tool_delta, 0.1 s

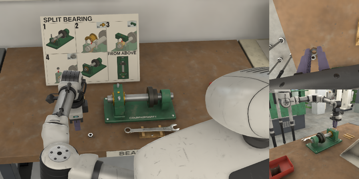R -186 970 837, 0 100 0, -19 0 98, 16. Camera 1908, 2 68 73, 100 -3 0

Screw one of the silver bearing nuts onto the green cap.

R486511471500500493484
